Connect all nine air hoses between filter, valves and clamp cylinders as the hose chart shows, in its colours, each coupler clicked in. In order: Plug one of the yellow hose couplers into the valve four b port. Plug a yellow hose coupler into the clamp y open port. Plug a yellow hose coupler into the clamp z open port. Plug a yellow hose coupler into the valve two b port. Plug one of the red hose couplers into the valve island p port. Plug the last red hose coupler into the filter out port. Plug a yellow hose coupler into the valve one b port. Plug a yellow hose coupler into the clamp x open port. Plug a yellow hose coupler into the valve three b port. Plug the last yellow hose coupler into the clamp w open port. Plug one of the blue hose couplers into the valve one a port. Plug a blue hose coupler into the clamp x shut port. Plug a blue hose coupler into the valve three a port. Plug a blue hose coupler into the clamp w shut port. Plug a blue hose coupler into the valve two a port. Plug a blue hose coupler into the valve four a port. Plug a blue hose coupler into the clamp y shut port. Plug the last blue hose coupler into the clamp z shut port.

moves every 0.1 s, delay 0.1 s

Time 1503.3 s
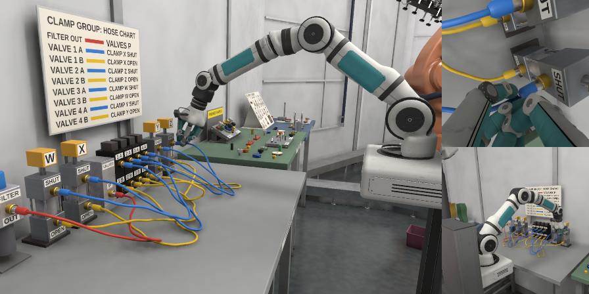C512 R463565566462592510504490599018t500490646i480506593m519527647r497509647l513504624e572470515

Rt500504499r500480489
hold
Rt500496500r493494497
R505498498t500491501r488502501
Rt500492500r492504501
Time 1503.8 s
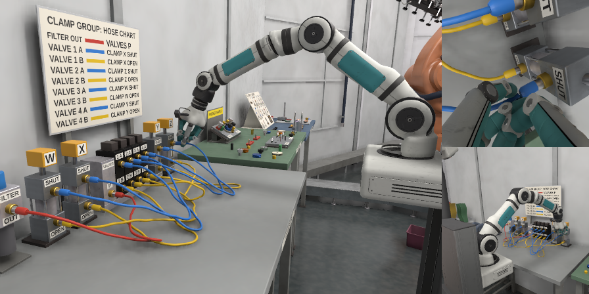C512 R464565566462592510504490599019t500488647i480506593m519527647r495506646l513504624e572470515

Rt500498498r497508501
Rt500502497r500507500
Rt500502498
hold
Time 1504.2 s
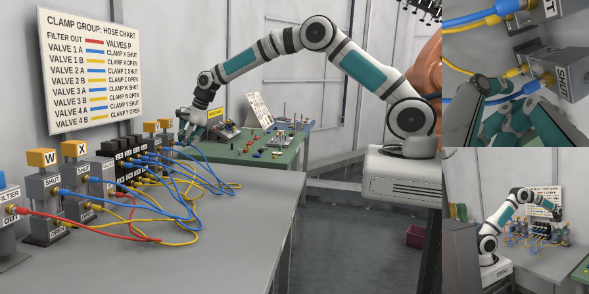C512 R464564566463592510503491599027t500485645i480506593m519527647r490513647l513504624e572470515

Rt500499501
Rt500497502
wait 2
R501496500
R502493500
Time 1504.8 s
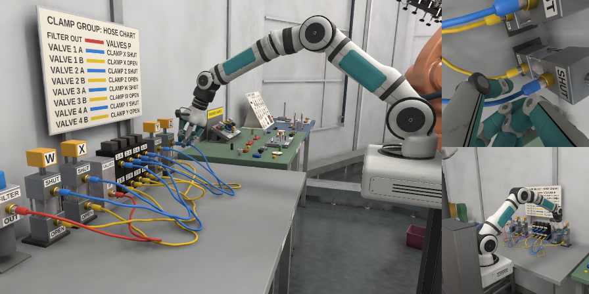C512 R464564566463592510503491600030t500482646i480506593m519527647r489515647l513504624e572470515

R502490500
R503488500
R503486500
R504486500
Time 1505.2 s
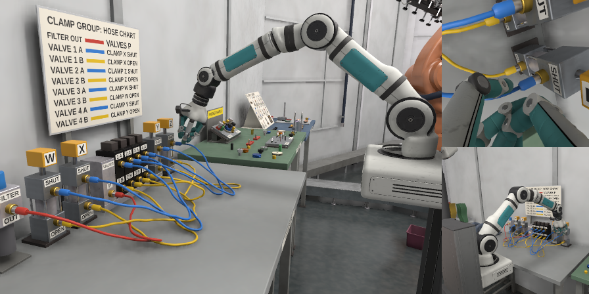C512 R465559565463592510503491599030t500482646i480506593m519527647r489515647l513504624e574468514

R507485498
R510484497
R514482496
R517481495
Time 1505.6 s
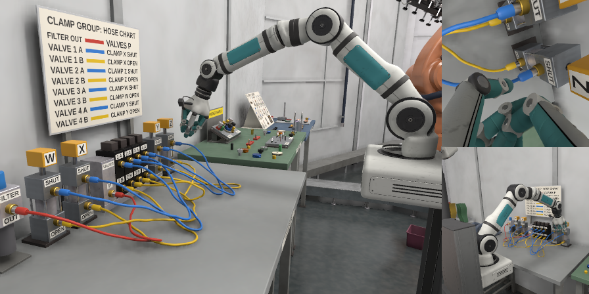C512 R469553564462592510503490599030t500482646i480506593m519527647r489515647l513504624e578463512

R518480494
R518481493
R519482493
R518482494
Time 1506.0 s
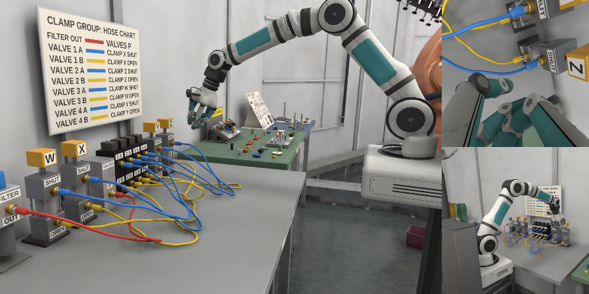C512 R476545561462592510503490599030t500482646i480506593m519527647r489515647l513504624e586456509

R514485496
R510489497
R506495498
hold
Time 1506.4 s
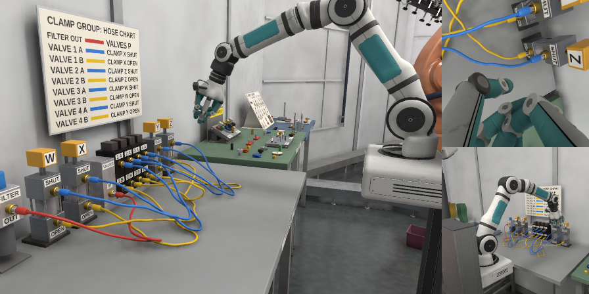C512 R481540559462592510503490599030t500482646i480506593m519527647r489515647l513504624e590453506

hold
hold
R504497499t500494500i535489550m495492500r497505500l465489523
R508495497t500491500i537488549m497495500r495507500l462488523
R512492495t500489500i544486542m500499499r493510500l465489517
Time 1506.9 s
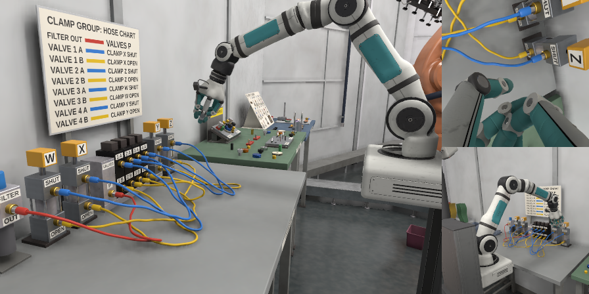C512 R481540559463592510503491599031t500479646i489504618m517524647r488516646l499499636e591452506

R515490494t500489500i535488517m504505499r493510500l478494504
R516490493t500489500i525492507m506508499r493510500l484495501
R516490493t500489500i518494503m507510500r493510500l486496501
R516490493t500489500i514495501m507510501r493510500l487496501
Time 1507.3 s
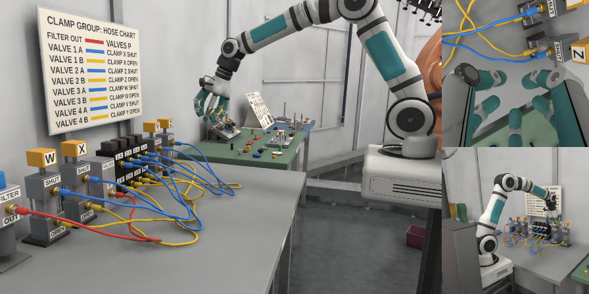C512 R487536556462592510503490599053t500465646i531490646m520527646r480528646l468489646e598448502

R516491493t500489500i512496500m507510500r493510500l488496500
R516491493t500488500i512496500m507510500r493510500l489496500
R515490493t500488500i511496500m507510500r493510500l489496500
R515490493t500489500i511496500m507510500r493510500l489496500
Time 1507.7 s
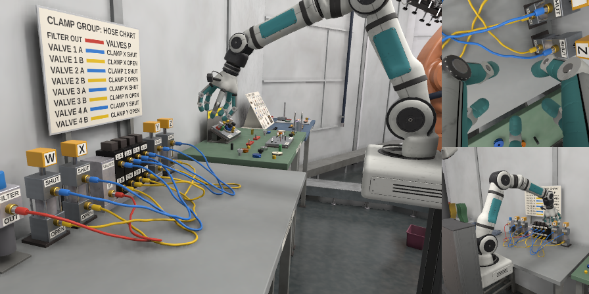C512 R494532553462592510503490599081t500451646i546485646m529539646r472539647l454485646e604445499

R516490493t500489500i511496500m507510500r493510500l488497500
R516490493t500489500i512496500m507510500r493509500l488497500
R516491493t500489500i512496500m507509500r493509500l488497500
R516491494t500489500i512497500m507509500r493509500l489496500
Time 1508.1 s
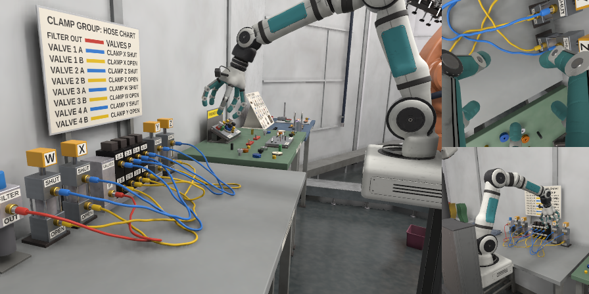C512 R500528549462592510503490599109t500437647i559480647m537551647r463551647l440481647e611443495

R516491494t500489500i511497500m507509500r493510500l489496500
R516490493t500489500i511497500m507510500r493510500l489496500
R516490493t500489500i511496500m507510500r493510500l489496500
R513492495t500490501i511496500m506509500r493509500l489496500
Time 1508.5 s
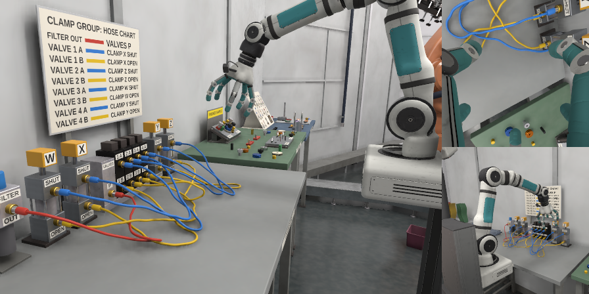C512 R507524546462592510503490599138t500423647i573476647m546562647r455562647l427476647e618441492

R509495497t500489500i511496500m506509500r493509500l489497500
R505497498t500493500
Ri503499500l497499500
hold
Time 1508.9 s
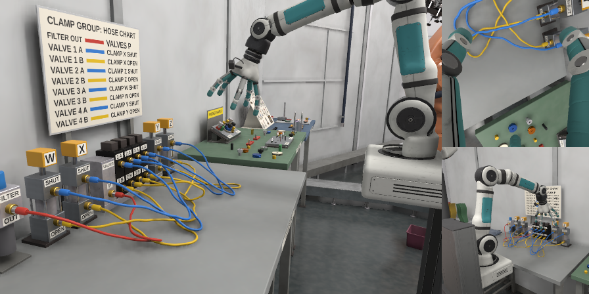C512 R510523545462592510503490599158t500411647i586472647m553573647r447573647l414472647e620440490

hold
hold
hold
hold
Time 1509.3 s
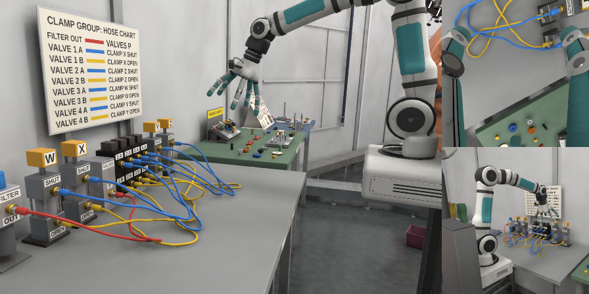C512 R510523545463592510503491599158t500410647i586472647m553573647r447573647l414472647e620440491

hold
hold
hold
hold
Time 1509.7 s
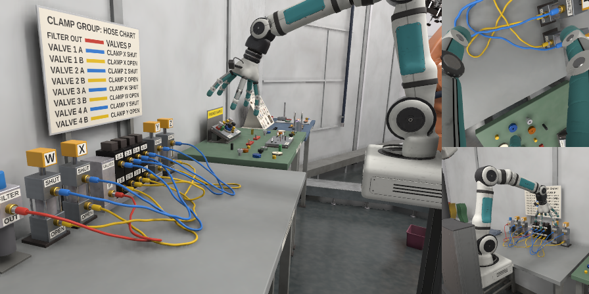C512 R510523545463592510503491599158t500410647i586472647m553573647r447573647l414472647e620440491

done
